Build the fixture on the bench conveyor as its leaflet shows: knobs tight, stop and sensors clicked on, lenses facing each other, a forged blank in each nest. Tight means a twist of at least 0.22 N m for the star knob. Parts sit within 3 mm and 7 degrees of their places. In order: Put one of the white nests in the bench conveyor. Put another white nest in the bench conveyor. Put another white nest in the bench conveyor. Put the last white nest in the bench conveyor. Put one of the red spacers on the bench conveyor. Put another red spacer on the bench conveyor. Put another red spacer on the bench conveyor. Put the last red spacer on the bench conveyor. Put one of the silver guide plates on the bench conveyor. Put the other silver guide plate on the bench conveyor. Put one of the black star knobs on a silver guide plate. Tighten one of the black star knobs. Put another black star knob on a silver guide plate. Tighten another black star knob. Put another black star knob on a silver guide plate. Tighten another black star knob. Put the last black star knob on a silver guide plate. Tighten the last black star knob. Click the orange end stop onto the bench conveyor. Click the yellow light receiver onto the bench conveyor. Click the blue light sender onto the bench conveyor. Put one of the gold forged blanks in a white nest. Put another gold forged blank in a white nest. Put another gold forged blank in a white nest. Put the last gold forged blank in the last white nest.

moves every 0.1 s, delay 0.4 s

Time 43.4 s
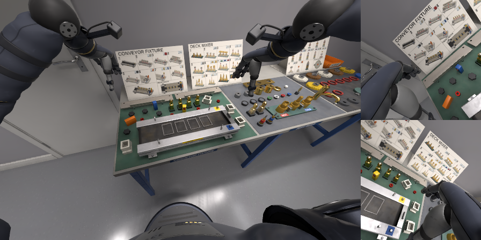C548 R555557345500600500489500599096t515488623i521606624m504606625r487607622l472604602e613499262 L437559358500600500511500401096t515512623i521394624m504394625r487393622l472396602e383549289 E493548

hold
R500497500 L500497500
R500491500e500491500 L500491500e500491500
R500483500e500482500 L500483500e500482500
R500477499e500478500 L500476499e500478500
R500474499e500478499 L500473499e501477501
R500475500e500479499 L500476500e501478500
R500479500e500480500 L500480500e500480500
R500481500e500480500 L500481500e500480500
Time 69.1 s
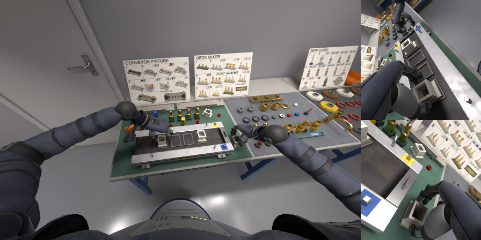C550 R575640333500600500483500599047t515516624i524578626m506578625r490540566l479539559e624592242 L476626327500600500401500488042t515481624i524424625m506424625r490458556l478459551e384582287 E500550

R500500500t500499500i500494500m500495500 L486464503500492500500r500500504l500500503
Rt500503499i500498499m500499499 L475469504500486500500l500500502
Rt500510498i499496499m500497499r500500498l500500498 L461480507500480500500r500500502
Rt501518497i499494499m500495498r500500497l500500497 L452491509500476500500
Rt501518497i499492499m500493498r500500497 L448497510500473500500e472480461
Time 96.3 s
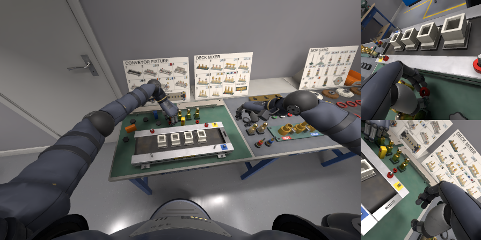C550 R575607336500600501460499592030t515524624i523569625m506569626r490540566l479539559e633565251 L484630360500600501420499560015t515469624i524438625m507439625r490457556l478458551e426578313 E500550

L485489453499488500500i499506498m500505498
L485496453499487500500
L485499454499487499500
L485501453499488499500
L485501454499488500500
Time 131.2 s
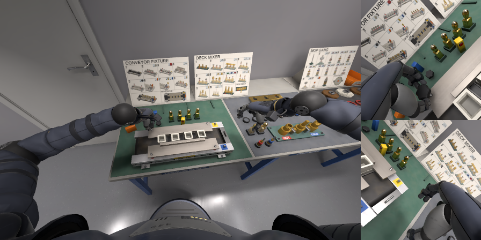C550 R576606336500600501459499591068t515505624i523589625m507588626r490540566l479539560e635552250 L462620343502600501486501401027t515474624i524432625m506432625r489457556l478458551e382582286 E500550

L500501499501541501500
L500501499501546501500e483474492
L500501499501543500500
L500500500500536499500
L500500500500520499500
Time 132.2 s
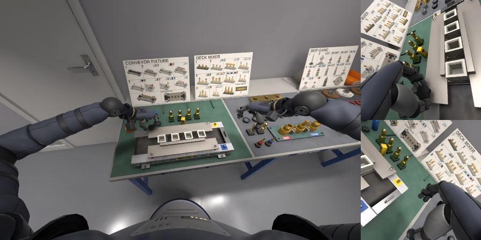C550 R576606336500600500459500591068t515505624i523589625m507588626r490540566l479539560e635552250 L462623343502600501418502443027t516474624i524433625m506433625r489457556l478458551e376573283 E500550

Lt500492499i499505499m500504499
Lt500498500i500501500m500501500
Lt500501500i500499500m500499500
Lt500502500i500498500m500498500
Lt500503500i500497500m500497500
Lt500505500i500494500m500494500r500501501l500500501
Lt500505500i500494500m500493500r500502504l501502503
Lt500504500r500501503l501503504
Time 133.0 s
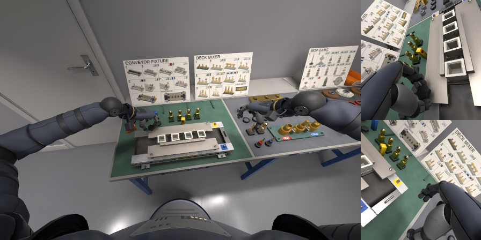C550 R576606336500600500460500591068t515505624i523589625m507588626r490540566l479539560e635552250 L462623343502600501418502443030t515476624i524431626m506431626r489457556l478458551e376573283 E500550

Lm500498500r500501506l500501503
Ll500500502
L498500499r500500502l500500502
L494500496499500501500r500500502
L492499491499500502500r500500502l501500502
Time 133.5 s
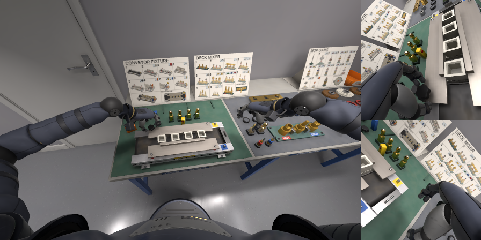C550 R576606336500600500460500591068t515505624i523589625m507588626r490540566l479539560e635552250 L462623343502600501418502443043t515482624i524424626m506423626r490459561l478460555e376573283 E500550

L498499484
L502500480r500500502l501500502
L500501479499500500500m501507498
L494501483m501511498r500501501
L487501490m500513497l500501501
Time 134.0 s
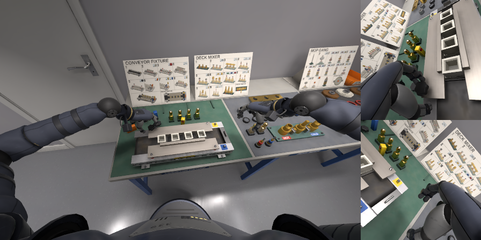C550 R576606336500600500460500591068t515505624i523589625m507588626r490540566l479539560e635551250 L460623339500600501418501443048t515482624i524422626m506417627r490459564l478460557e374572280 E500550

L483501500m499513497
L482501510m498512498
L482500519
L483501527
L490504527m498495502
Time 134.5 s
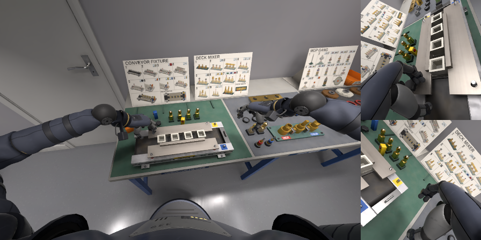C550 R576606336500600501460499591068t515505624i523589625m507588626r490540566l479539560e634552250 L457623332500600500417500444044t515483624i524424626m509422625r490460566l478461559e370570275 E500550

L497504526i499492501m498494502
L506504520i500485502m499494501
L514503509i500482502m500494501
L518502498i501482502m501496501
L519501489i502486501
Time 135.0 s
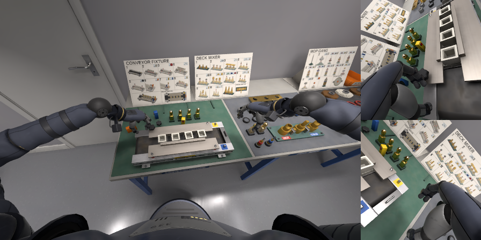C550 R577606336500600501460500592068t515505624i523589625m507588626r490540566l479539560e635552250 L451622344501600500418501443035t515482624i523436624m505429624r490460566l478461559e372570277 E500550

L518501482i502493500
L512500479i502500500
L508500478i501506499
L501501478i500508500m501508499
R499499499 L493501482i499507500m501511498e492493489
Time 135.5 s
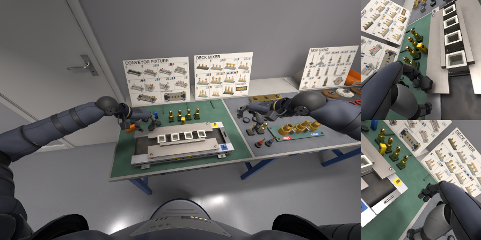C550 R576606336500600500460500591068t515505624i523589625m507588626r490540566l479539560e635552250 L459623340500600500418500442051t515482624i523414626m505419626r490460566l478461559e374572280 E500550

L487501491m500513498
L483501501i500502500m499512497
L482501511m498510498
L482501519m498506499
R500501501 L484501527m497500501
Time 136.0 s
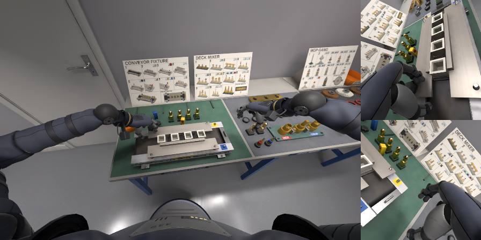C550 R576606336500600501460499592068t515505624i523589625m507588626r490540566l479539560e634552251 L458623333500600500418500443046t515483624i523423626m508420626r490460566l478461559e371571276 E500550

L491504526m499494502
L497504526i499492501m499492503
L506504520i500485502m500494501
L513504510i500482502m500495501
L518503499i501480502
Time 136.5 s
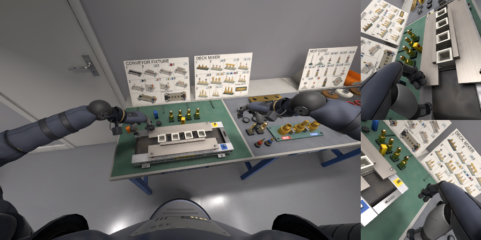C550 R577606336500600501460499591068t515505624i523589625m507588626r490540566l479539560e635552251 L451623342501600500418501443034t515482624i523436623m506429624r490460566l478461559e371570277 E500550

L520501489i502484501
L517501484i502491500
L508500490i502499500
Li501506500
R499500501 Li500509500m501504499
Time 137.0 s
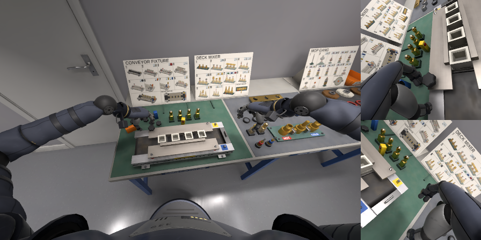C550 R576606336500600500460500592068t515505624i523589625m507588626r490540566l479539560e635551250 L457623343500600500418500442048t515482624i523416625m506424625r490460566l478461559e374572280 E500550

Lm501505499
L501500495i499506500
L503500487i499506500m502506499
L503501480
L499501478i500504500m501510498
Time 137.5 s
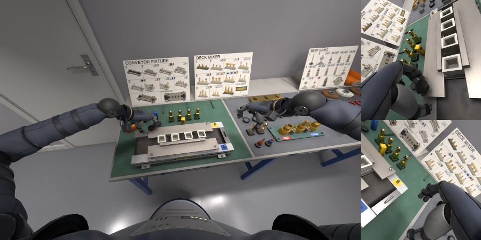C550 R576607336500600500460500592068t515505624i523589625m507588626r490540566l479539560e634552250 L459623341500600500418500442047t515483624i524420625m506421626r490460566l478461559e374572280 E500550

L493501483i501500500m500513498
R499499499 L487501492i500499500m499513498
L484501502i500498500m499509498
R500500500 L484500511
L482501518m498504499
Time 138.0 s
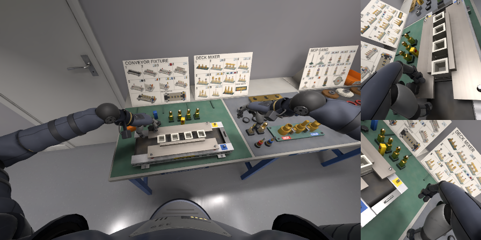C550 R576606336500600500460499591068t515505624i523589625m507588626r490540566l479539560e634552250 L459623333500600500418500443044t515483624i524426625m508422625r490460566l478461559e371572277 E500550

L482502526m497501501
L489504527m498493503e505499510
L496504527i499493501m498491503
L506504521i500486502m499493501
L513504510i501482502
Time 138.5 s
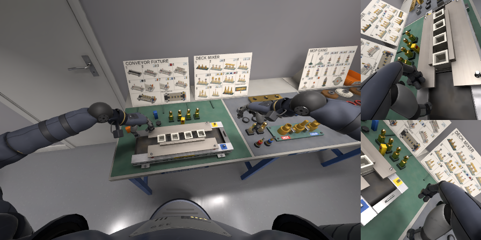C550 R576606336500600501460499591068t515505624i523589625m507588626r490540566l479539560e635552251 L453623337501600500417501444035t515482624i525430625m507435622r490460566l478461559e370570276 E500550

L518503499i501480502
L520502489i502481501
L519501484i502489500
L509499490i502498500
L503500495i501506501m501501500
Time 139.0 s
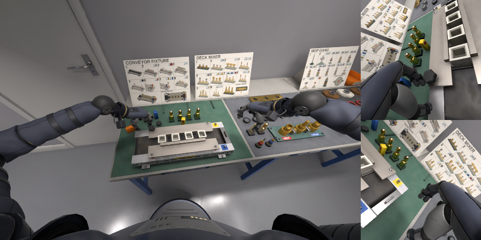C550 R577606336500600500460500591068t515505624i523589625m507588626r490540566l479539560e635551249 L456624344500600500418500442046t515482624i521419625m506424625r490460566l478461559e374571279 E500550

R499500500 Li501509500
R499500500 L500500498i500509500m502504499
L501500495m502505499
L503500487i499506500m502506499
L503500479499500500500m501507499
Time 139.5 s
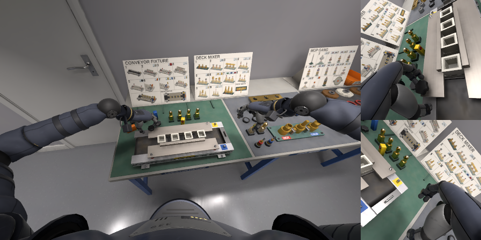C550 R576606336500600500460500592068t515505624i523589625m507588626r490540566l479539560e635551250 L459624341500600500418500442048t515483624i524418626m505420626r490460566l478461559e374572280 E500550

L498501478m501510499
L496501483i500499500m500513498
L502500490i500499500m499513498
R500500500 L510500499m499508498
L514500514m499498500
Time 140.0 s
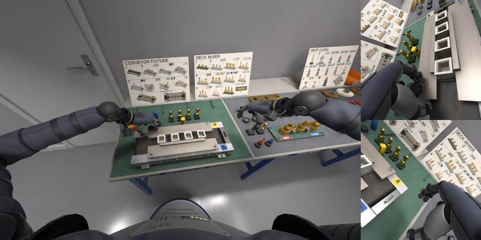C550 R576606336500600500460500592068t515505624i523589625m507588626r490540566l479539560e634552250 L460624334500600500418500443046t515483624i523425625m508417626r490460566l478461559e372572278 E500550

L510500525m499494501
L498500525
L490500519500495500500
L492500510500478500500e502515495
L497500502500462500500e506525494
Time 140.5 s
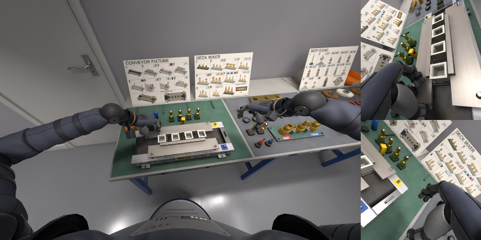C550 R576606336500600500460500591068t515505624i523589625m507588626r490540566l479539560e634552250 L464624337500600499418500442042t515482624i524424626m507427625r490460566l478461559e376574283 E500550

L500500499501454500500
L501499500501452501500
L501499501501451501500
L501500500501454500500e529518521
L500499499501471500500
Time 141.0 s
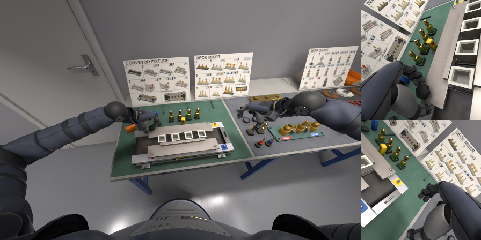C550 R577606336500600500460500592068t515505624i523589625m507588626r490540566l479539560e635552250 L462624342501600499454499411043t515482624i523424626m506424625r490460566l478461559e379581282 E500550

L500499500
hold
hold
hold
L500501501499500501500t500496500i500504500m500504500
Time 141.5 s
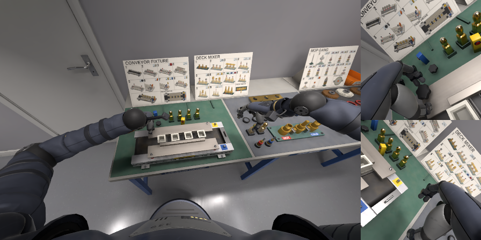C550 R576607336500600500460500592068t515505624i523589625m507588626r490540566l479539560e634552250 L461624342501600500515500401043t515482624i523424626m506424625r490460566l478461559e389588289 E500550

Lt500495500i500505500m500505500
Lt500495500i500505500m500505500
Lt500496500i500505500m500505500
Lt500496500i500505500m500505500
Lt500496500i500505500m500505500
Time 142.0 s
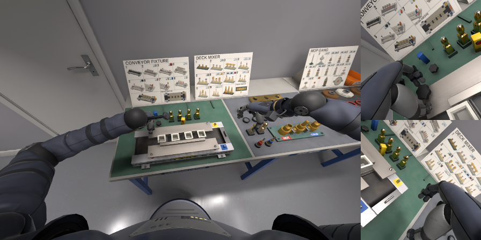C550 R576606336500600500460500591068t515505624i523589625m507588626r490540566l479539560e635552250 L461624343500600499515499401036t515479624i523428626m506428625r490460566l478461559e390588290 E500550

Lt500501500i500501500m500501500
Lt501488497i499507498m500505498r500500499l501499499
Lt502474492i498513496m500511495r500500497l501500497
Lt503466487i498518494m499516493l501500497
L500500500500501500500r500500497l501500497
L500499500500507500500t503467487i498519494m499516494r500500497l501499498
L500499500500516500500l501499498
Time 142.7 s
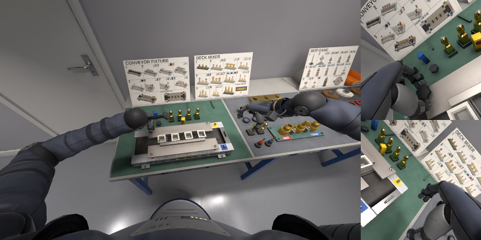C550 R576606336500600500460500592068t515505624i523589625m507588626r490540566l479539560e635552250 L461624343500600499515499401027t515475624i524432626m506433625r490460565l479461559e390588290 E500550

L500500500500527500500r500500497l500500498
L500500500500536500500e475481485
L500500500500540499500r500499497l500500498
L500500500500540499500
L500500499500540499500
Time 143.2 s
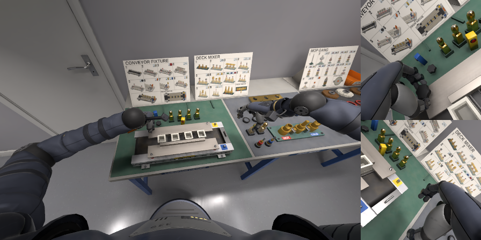C550 R576606336500600500460500591068t515505624i523589625m507588626r490540566l479539560e635552250 L462624343499600499497499400025t515474624i524433625m505434625r490460561l479460555e385586287 E500550

L500500499500540499500r500499498l500499499
L500500499500540500500
L500500499500541500500
L501500499500541500500r500498499l500499499
L501500499500541500500
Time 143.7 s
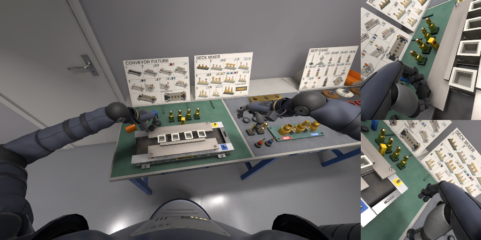C550 R576606336500600500460500591068t515505624i523589625m507588626r490540566l479539560e635552250 L461624343499600500425499434025t517473624i524433625m505434625r490459557l479460552e377577282 E500550

L500500498500541500500t497467487i497520493m501514494
L500499497499541500500
L500499497499542500500
L500500497500542500500t492468487m501513494
L499500497500542501500e528496525
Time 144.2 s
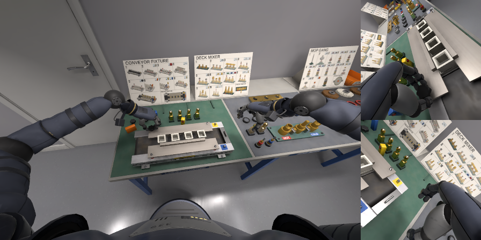C550 R576606336500600500460500592068t515505624i523589625m507588626r490540566l479539560e635552250 L462624343500600501400499503024t522473624i524432626m504436625r490457556l478458551e383576290 E500550

L499499496500539501500t487468487m501511495
L498499497500525501500
L497499497499511501500t484468486
Lt483468486m502510495
Lt482468486m502512494
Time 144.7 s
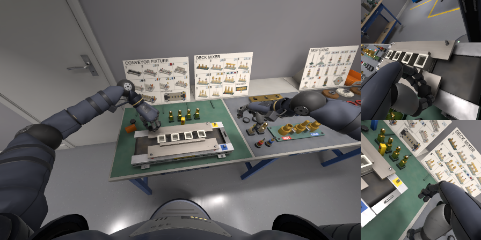C550 R576606336500600500460500592068t515505624i523589625m507588626r490540566l479539560e634551250 L462624343501600501428500569022t527472624i523432626m504438624r490457556l478458551e397576302 E500550

Lt489474491i498515496m501510496
L499500499t496492498i500505499m500505499
L500501500t502501500i500498500m499502500
Lt502502500i500497500m500500499
Lt500503500i500496500m500498499
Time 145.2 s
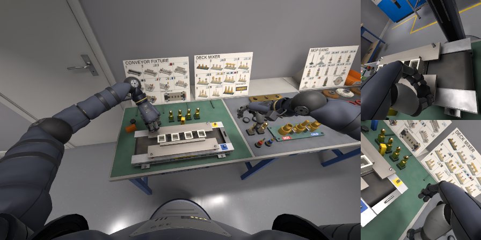C550 R576606336500600500460500591068t515505624i523589625m507588626r490540566l479539560e635552250 L462624343500600500434501575023t524472624i524434625m505434625r490457556l478458551e399576304 E500550

Lt499504500i500495500m500497500
L499499500t495506500i500495500m500495500r500501502l500501501
L500493500t493507500i500494500m501491501r500502506l501502506
L499486501501499500500t493505500i500496500m502493500r500501504l500501504
L495476504501496500500t494503500r500503504l500501503
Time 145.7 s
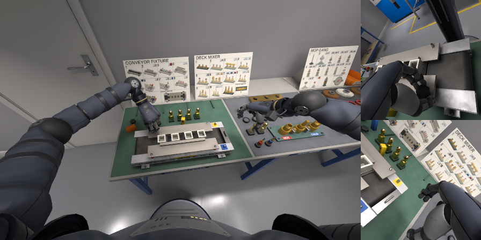C550 R576606336500600500460500592068t515505624i523589625m507588626r490540566l479539560e635552250 L462624343500600500435500576030t526476624i524429625m504432624r490457556l478458551e400576304 E500550

L489468507500493500500m501499500r500502504l500500502
L481468513499488500500
L475474518500483500500e487484496
L472485521500481500500t499500500r500500502l500500502e486488493
L470496522500481500500r500499501e489495493
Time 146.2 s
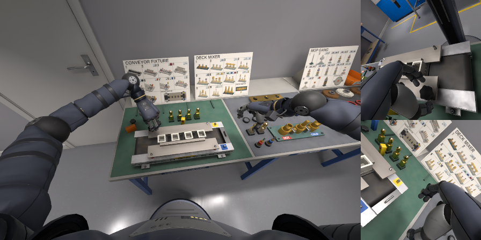C550 R576606336500600500460500592068t515505624i523589625m507588626r490540566l479539560e635552250 L460616344500600501432499573044t517482624i524424625m506424625r490460562l478460555e397572304 E500550

L470509522500480500500r500499501e490500492
L470519522500480501500l501501501
L470528522500480501500
L470533522500480500500
L471536521501481500500
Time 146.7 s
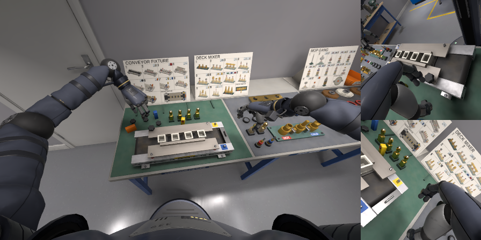C550 R576606336500600500460499591068t515505624i523589625m507588626r490540566l479539560e635551250 L446608355500600500412500548044t515483624i524424625m506424625r490460565l478460558e391568300 E500550

L473537520501483500500
L480534516501487500500
L487530510501491501500
L494522505501495501500
L498513502
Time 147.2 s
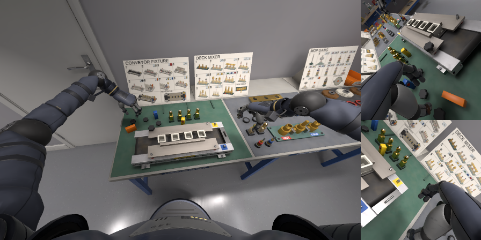C550 R576606336500600500460500592068t515505624i523589625m507588626r490540566l479539560e635552250 L430625367500600499401500512044t515483624i524424625m506424625r490460566l479461559e390574298 E500550

L500505500500500500500
hold
hold
L501503500
L501507500
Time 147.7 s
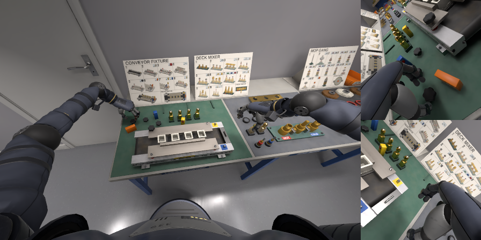C550 R576606336500600500460500592068t515505624i523589625m507588626r490540566l479539560e635552250 L425637371499600500400499500044t515483624i524424625m506424625r490460566l479461559e393577298 E500550

L501512501
L501514501501499500500t500498500i500503500m500502500
L501512500t500496500
L500508500t500498500i500502500
L500504500500500499500t500496500i500502500m500502500
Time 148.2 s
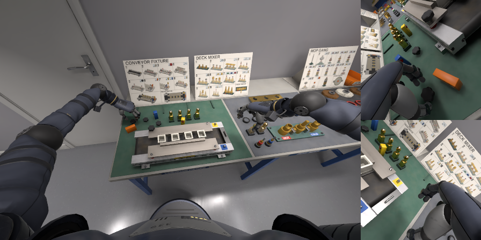C550 R576606336500600500460500592068t515505624i523589625m507588626r490540566l479539560e635552250 L425640371499600499400499500044t515483624i524424625m506424625r490460566l479461559e394579299 E500550

Lt500500501i500500499m500501500
Lt500501500i500499500
Lt500497500i500504500m500503500
Lt500495500i500504501m500504501
Li500505500m500504500
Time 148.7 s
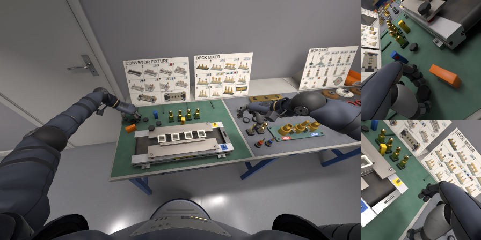C550 R576606336500600500460500591068t515505624i523589625m507588626r490540566l479539560e635552250 L425644372500600500400500499037t515479625i524427625m506427625r490460566l479461559e395581299 E500550

Lt500496500i500505500m500505500
Lt499500500i500506500m500506500
Lt500499500i500501500m501500500
Lt500492498i499502499m500501499
Lt501485497i499504499m500503498r500500497l500500498
L500499500t502484496i499507498m500506498l501500497
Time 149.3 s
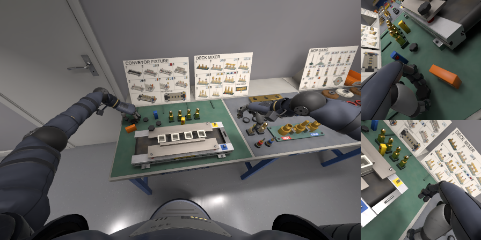C550 R576606336500600500460500592068t515505624i523589625m507588626r490540566l479539560e635552250 L425644371500600500400500499029t515476625i524432626m506432626r490460566l479461559e395581299 E500550

L500495500r500500497e496494500
L501488499i499509497m500508497r500500497l501499497e493492499
L504478494i499509498
L508469487500501500500r499500497l500500498
L513464479t501485496i499508498r499500497l500500498
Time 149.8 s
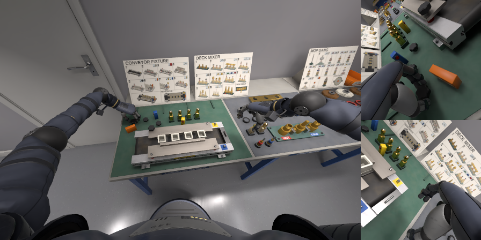C550 R576606336500600500460500592068t515505624i523589625m507588626r490540566l479539560e635552250 L426644371500600500400500499027t515474624i524432626m506431625r491460563l479461557e395580299 E500550

L517462473500502500500
L521465469500502500500
L523470467499502500500r500499498l500499498
L525478463499503500500e484490484
L526485461500503499500
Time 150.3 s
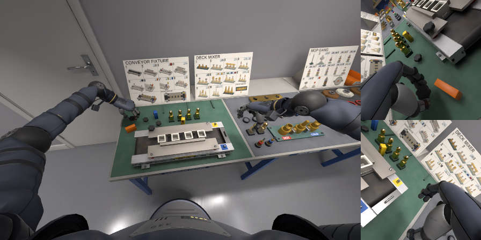C550 R576606336500600500460500591068t515505624i523589625m507588626r490540566l479539560e635552250 L430629364500600500400500500027t515474624i524433625m506432625r490460559l479460553e384574292 E500550

L527492459499503499500t502485496r500498499l500499499
L527498459499503499500
L527500459499503500500
L528500459500503500500
L527500459500503499500
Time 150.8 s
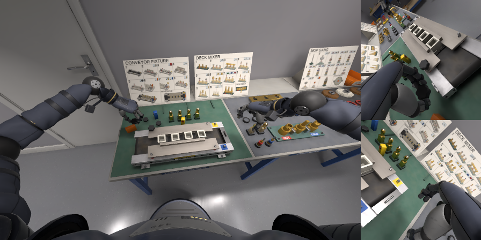C550 R576606336500600500460500591068t515505624i523589625m507588626r490540566l479539560e635552250 L443616344499600501400499505027t515474624i524433625m506432625r490459557l478459551e375570283 E500550

L527500459499503499500e497499495
L525501463499503500500
L521503469500502500500
L515506477
L509507486500501499500
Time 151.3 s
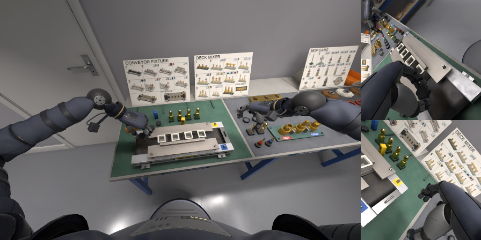C550 R576606336500600500460500591068t515505624i523589625m507588626r490540566l479539560e635552250 L459616319500600500401500511027t515474624i524433625m506432625r490458556l478459551e372571278 E500550

L504504494
L501501498
hold
hold
L499500501498500500500
